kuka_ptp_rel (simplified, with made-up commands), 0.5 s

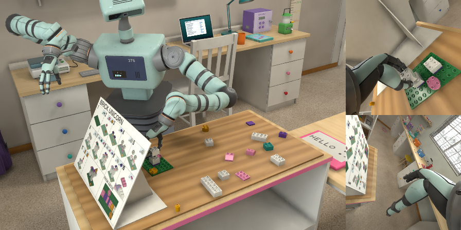R joints 135 74 -96 116 -118 86 -132, 515 -152 333, 3 0 -100, 100 0 3, 81, tips 13 -10 103, 18 89 104, 3 89 105. L joints 38 61 -22 116 91 -78 21, 502 218 80, 2 -2 -100, -69 72 -3, 28, tips 12 -18 105, 20 -59 105, 5 -59 105. Torso joints 174. Base. Camera 1596 545 797, -87 -20 -45, -20 98 -4

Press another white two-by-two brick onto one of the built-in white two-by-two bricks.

L: PTP_REL {A1 -1.05, A2 -1.36, A3 -0.52, A4 -2.03, A5 -0.30, A6 1.48, A7 -1.63}
L: GRIP(13.2)
